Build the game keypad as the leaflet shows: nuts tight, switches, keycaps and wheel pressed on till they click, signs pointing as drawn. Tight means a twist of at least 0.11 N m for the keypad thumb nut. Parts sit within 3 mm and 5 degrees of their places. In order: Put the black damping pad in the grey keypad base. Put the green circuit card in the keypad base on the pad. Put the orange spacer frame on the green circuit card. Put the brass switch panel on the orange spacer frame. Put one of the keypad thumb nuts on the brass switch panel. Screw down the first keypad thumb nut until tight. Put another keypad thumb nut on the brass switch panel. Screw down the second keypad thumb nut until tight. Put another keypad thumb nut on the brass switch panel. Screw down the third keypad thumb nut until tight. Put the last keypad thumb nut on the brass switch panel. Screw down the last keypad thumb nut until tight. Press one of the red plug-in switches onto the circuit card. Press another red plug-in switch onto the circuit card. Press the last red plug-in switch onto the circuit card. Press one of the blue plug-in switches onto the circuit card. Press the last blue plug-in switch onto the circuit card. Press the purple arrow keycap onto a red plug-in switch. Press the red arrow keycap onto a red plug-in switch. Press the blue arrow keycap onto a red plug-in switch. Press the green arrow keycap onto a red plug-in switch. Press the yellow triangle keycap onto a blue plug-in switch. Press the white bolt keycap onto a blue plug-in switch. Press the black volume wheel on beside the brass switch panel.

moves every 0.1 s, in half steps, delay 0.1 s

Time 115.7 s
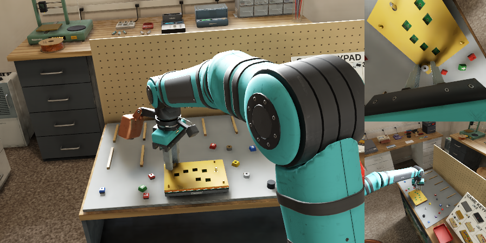C530 R486666469500600500470500404027

R502496499500364500500
R502496499500364500500
R499496498500364500500
R499496498500364500500
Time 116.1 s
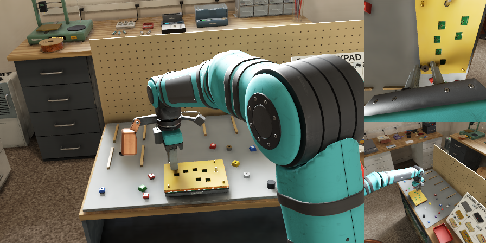C530 R486666468500600500533500406027

R499498498500366500500
R500498500500366500500
R500498500500366500500
R500496500500368500500
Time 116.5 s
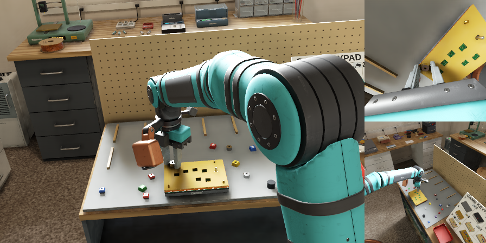C530 R486666468499600500591501459027

R502496499500384500500
R502496499502406499500
R502498499502440499500
hold
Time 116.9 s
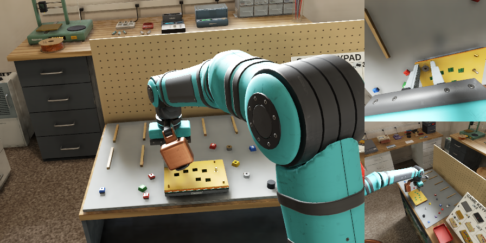C530 R487666468499600500599501513027

hold
hold
hold
R500496497500500500500
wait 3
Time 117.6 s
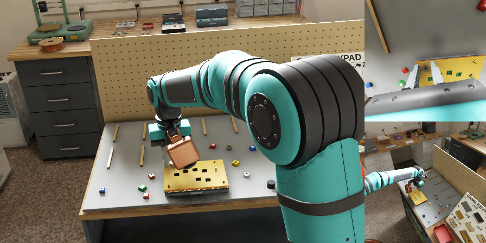C530 R487666468500600500598500518027

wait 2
R502498499500500500497
hold
R500498500500500500497
R499498498500500500497
R499498498500500500497
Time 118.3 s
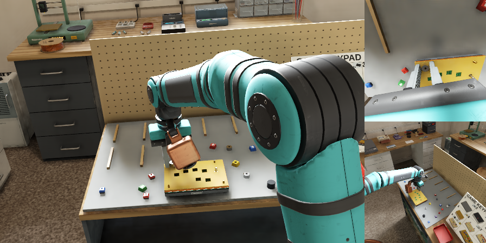C530 R487666468500600500598500518021

R500498497500500500497
R500498497500500500497
R499498498500500500497
hold
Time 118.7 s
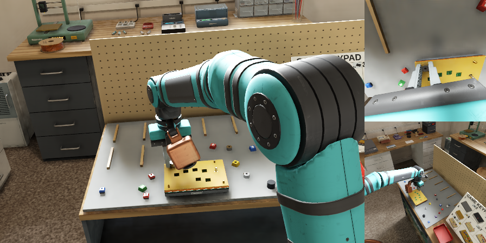C530 R487666468500600500598500518017

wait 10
R500498497500520500500
R500498497500544500500
R500498497500578500500
R499498498500606500500
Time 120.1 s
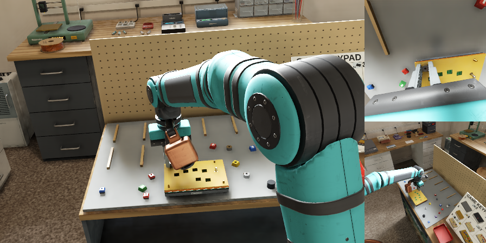C530 R487666468500600500600500506017

R499498498501624502500
R499498498501632502500
R499498498500636503500
R499496498500638503500
